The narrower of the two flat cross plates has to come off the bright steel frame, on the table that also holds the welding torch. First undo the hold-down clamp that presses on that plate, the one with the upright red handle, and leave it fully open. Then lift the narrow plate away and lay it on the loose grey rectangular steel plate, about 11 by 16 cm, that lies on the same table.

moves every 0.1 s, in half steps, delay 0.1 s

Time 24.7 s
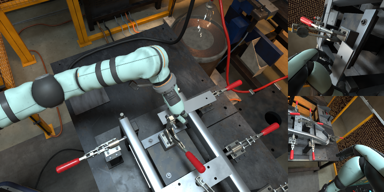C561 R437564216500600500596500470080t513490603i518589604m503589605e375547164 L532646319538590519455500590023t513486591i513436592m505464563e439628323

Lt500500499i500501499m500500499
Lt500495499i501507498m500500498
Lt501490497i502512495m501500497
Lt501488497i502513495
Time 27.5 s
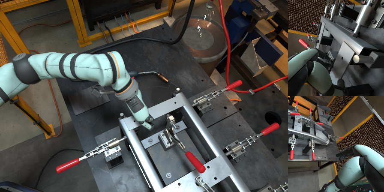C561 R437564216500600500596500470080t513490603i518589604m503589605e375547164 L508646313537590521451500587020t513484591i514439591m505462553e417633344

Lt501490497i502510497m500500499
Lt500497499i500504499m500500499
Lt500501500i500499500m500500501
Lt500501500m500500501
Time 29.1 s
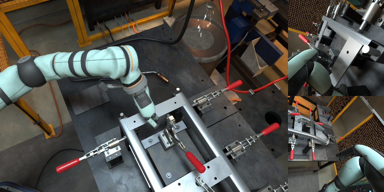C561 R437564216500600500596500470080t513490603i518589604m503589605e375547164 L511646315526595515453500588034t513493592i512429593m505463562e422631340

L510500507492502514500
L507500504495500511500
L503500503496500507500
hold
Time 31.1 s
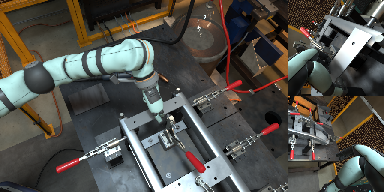C561 R437564216500600500596500470080t513490603i518589604m503589605e375547164 L514647317515598508453500588011t514479590i516447589m505462559e430628333

L496496499t500491497m500500497
L496490499t500494498i500504499
L496486501t500496498i500502499
L493484502t500499499i500501500m500500498
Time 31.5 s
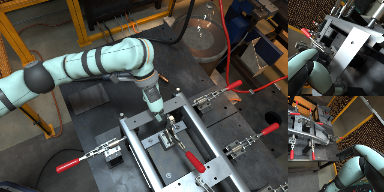C561 R437564216500600500596500470080t513490603i518589604m503589605e375547164 L514645317516598508453500588010t514477591i515447591m505462556e430628333

L494484500t500500499m500500498
L496488499t499502500i499501500
Li499500500m500501501
Lm500501503
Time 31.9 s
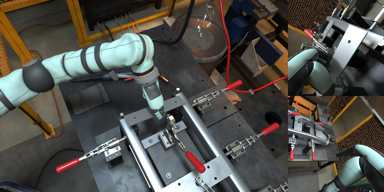C561 R437564216500600500596500470080t513490603i518589604m503589605e375547164 L513643318515598508453500588012t514479591i515446591m505462554e430626333

hold
Li499497500m500502505
Lm500502505
Li500497500m500501505
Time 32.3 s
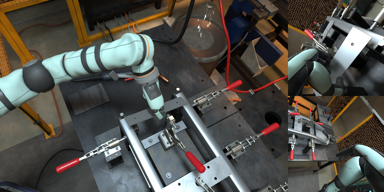C561 R437564216500600500596500470080t513490603i518589604m503589605e375547164 L513643318515598508453500588012t514479590i514443592m506465558e430626333

Li500499499m500499504
Lm500498504
Lm499497504
hold
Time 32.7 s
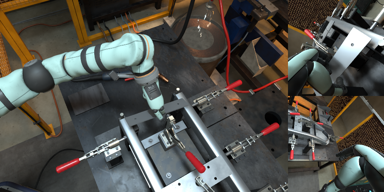C561 R437564216500600500596500470080t513490603i518589604m503589605e375547164 L513643318515598508453500588014t514479590i514440592m506464563e430626333

Li500502499
hold
Li500503498m500499500
L496500499
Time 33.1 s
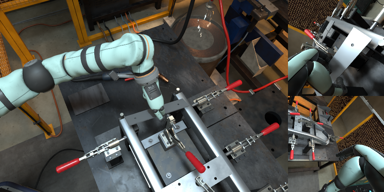C561 R437564216500600500596500470080t513490603i518589604m503589605e375547164 L513643318515598508453500588015t514479590i514440592m505463565e430626333

L497504497i500503498m500499499
L497500497
Li500503499
hold
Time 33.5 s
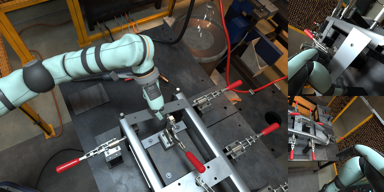C561 R437564216500600500596500470080t513490603i518589604m503589605e375547164 L514643317515598508453500588014t514479590i514442591m505462564e430626333

Lm501501500
hold
L496500499m501501499
L496504501
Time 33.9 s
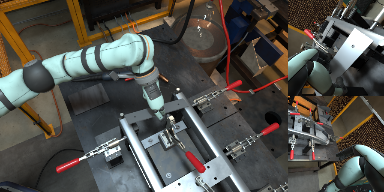C561 R437564216500600500596500470080t513490603i518589604m503589605e375547164 L514643318515598508453500588013t514479590i514443591m506463563e430626333

L494508500m500501499
L494510498
L496510499
L497512497
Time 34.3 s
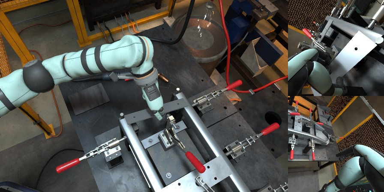C561 R437564216500600500596500470080t513490603i518589604m503589605e375547164 L513645318515598508453500588013t514479590i514443591m506464562e430627334

L497510497m499500500
L497510497t501500500i499500500
L499510498i499500500
Li499500500
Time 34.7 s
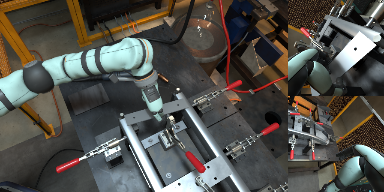C561 R437564216500600500596500470080t513490603i518589604m503589605e375547164 L513647318515598508453500588013t514479590i514443591m505464562e430628334

Li500501500
Li500501500
hold
Li500500499
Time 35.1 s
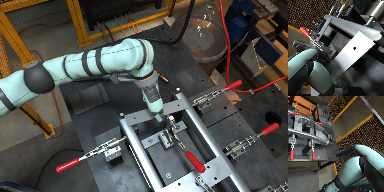C561 R437564216500600500596500470080t513490603i518589604m503589605e375547164 L513647318515598508453500588014t514479590i514442592m505464562e430628334

Lt500501500i500499499
Lt500507501i499493499
Lt498514501i498486499
Lt498515504i498481504m501500499
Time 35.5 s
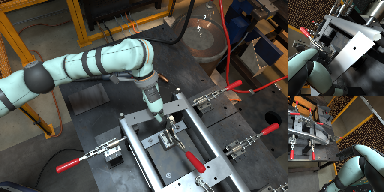C561 R437564216500600500596500470080t513490603i518589604m503589605e375547164 L514647318515598508453500588023t514486591i513436591m505464562e430628334

Lt499510504i499483504m501500500
Lt500504503i500490504
Li500501501
L499502498500506500500i500506500
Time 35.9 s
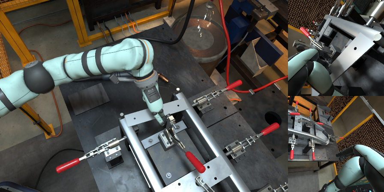C561 R437564216500600500596500470080t513490603i518589604m503589605e375547164 L513647318515598508453500588041t513495595i512420596m506464562e430628334

L501502496498514499500m499500500
L504500495497520497500i501503500
L502500492497520497500
L499498496498514499500
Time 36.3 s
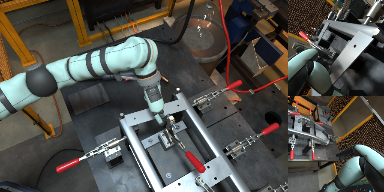C561 R437564216500600500596500470080t513490603i518589604m503589605e375547164 L515647317517598504465503594037t513495595i513426596m505464562e433628330

L497492497
hold
hold
L496500499
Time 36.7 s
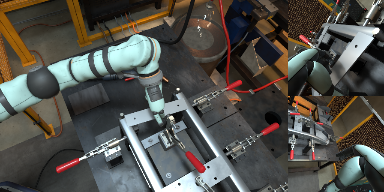C561 R437564216500600500596500470080t513490603i518589604m503589605e375547164 L515646317517598503468503595037t513495595i513426596m505464562e434627329

hold
Lt500499499i500502499
Lt500494495i500507496
Lt501488495i501512496
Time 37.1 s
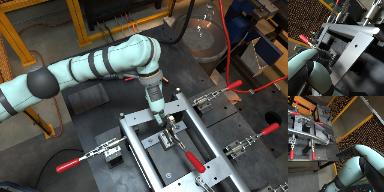C561 R437564216500600500596500470080t513490603i518589604m503589605e375547164 L515646317517598503468503595034t513493594i513429594m505464562e434627329

Li501511497
Lt501491499
Lt500499500i499500500
Li500503499
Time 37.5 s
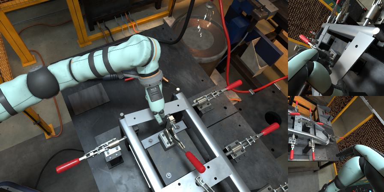C561 R437564216500600500596500470080t513490603i518589604m503589605e375547164 L515646317517598503468503595021t514484591i514437592m505464562e434627329

Lt500495498i501508497m501500498
Lt500490497i502513495m501500497
Li502511496
L496500499t501488497i502512496m500500497
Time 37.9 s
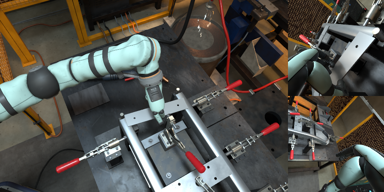C561 R437564216500600500596500470080t513490603i518589604m503589605e375547164 L515646317517598503468503595020t513484590i514439591m506464560e434627329

Li502511497m500500497
L496498499
L497494497m500500497
L497488497
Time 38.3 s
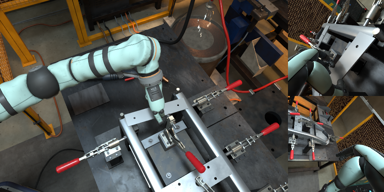C561 R437564216500600500596500470080t513490603i518589604m503589605e375547164 L515646317517598503468503595019t514483590i514439591m506464557e434626329

L496480499
L496480499i502512496m500500498
L497482497
L497488497
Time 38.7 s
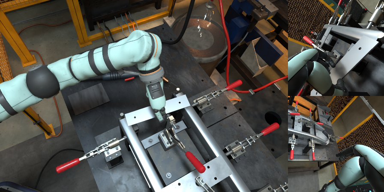C561 R437564216500600500596500470080t513490603i518589604m503589605e375547164 L515642317517598503468503595019t514483590i515439592m506464554e435624328

Lm500499499
hold
hold
L495504496500496500500
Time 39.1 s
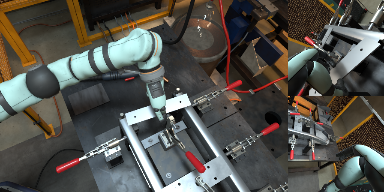C561 R437564216500600500596500470080t513490603i518589604m503589605e375547164 L515641317517598503468503595019t513483590i515439592m506463553e436624328

L493510496499494504500
L495512496498492506500
L496512499498488508500
L494512498497486510500
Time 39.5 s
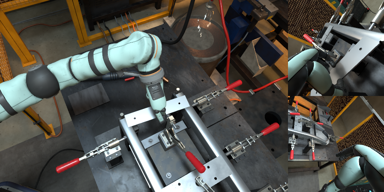C561 R437564216500600500596500470080t513490603i518589604m503589605e375547164 L515644316512599503461502592019t513483590i515439592m506463553e435625328

L492508500497486510500
L492506500498488508500
L492504498498490506500
L494504498
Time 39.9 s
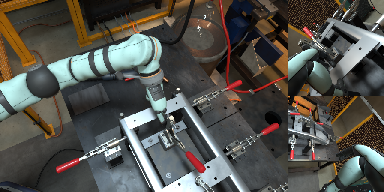C561 R437564216500600500596500470080t513490603i518589604m503589605e375547164 L514645316506600501453501588019t513483590i515439592m506463553e434625329

hold
L496504499
hold
hold
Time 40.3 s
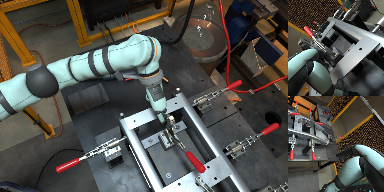C561 R437564216500600500596500470080t513490603i518589604m503589605e375547164 L514645316506600501452502588019t513483590i515439592m506463553e434625329

L496500499
hold
Lt503490498i501512495
hold
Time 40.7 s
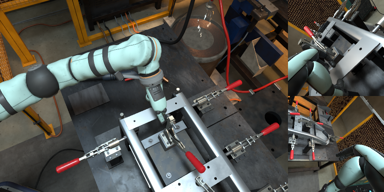C561 R437564216500600500596500470080t513490603i518589604m503589605e375547164 L514645316505600501452501588019t513483590i515439592m506463553e434625329

hold
hold
hold
hold
